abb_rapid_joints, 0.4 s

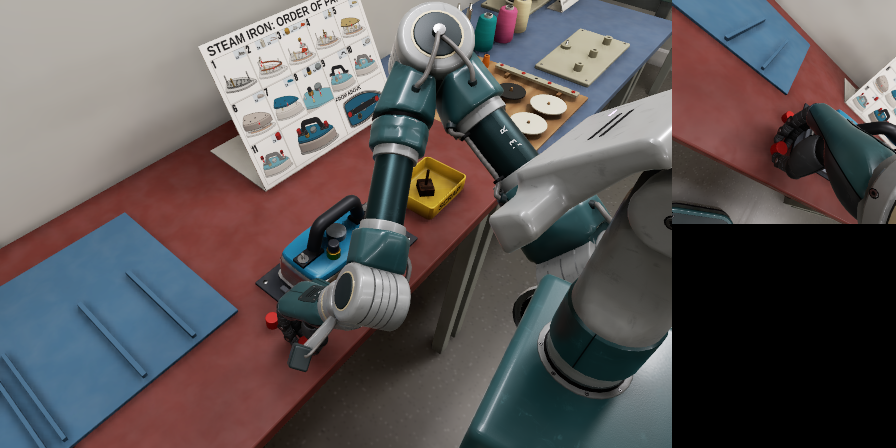R joints 120 19 -116 140 -113 80 -50, 372 5 31, -1 0 -100, 99 -13 -1, 12, tips 15 31 124, 24 58 125, 6 57 125, -10 42 57, -22 41 52. Torso joints 551. Base. Camera 113 308 707, 38 -57 -72, -83 -56 0
MoveAbsJ [120.5,19.2,-116.4,139.5,-113.2,80.3,-49.6], vmax, fine, tool0;
g_MoveTo 12.0;
Set_thumb [15.5,30.7,123.9];
Set_index [24.1,57.9,125.3];
Set_middle [6.1,57.4,125.5];
Set_ring [-10.2,41.6,56.8];
Set_little [-21.6,41.1,51.7];
Set_torso [550.6];
Set_base [0.0,0.0,0.0];

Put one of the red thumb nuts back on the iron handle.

MoveAbsJ [127.9,23.9,-111.2,139.5,-103.4,79.9,-57.5], vmax, fine, tool0;
g_MoveTo 0.0;
Set_thumb [16.4,42.9,120.5];
Set_index [22.7,51.5,123.2];
Set_middle [5.8,50.6,122.6];
Set_ring [-10.5,41.8,56.6];
Set_little [-21.4,41.6,51.2];
Set_torso [551.5];
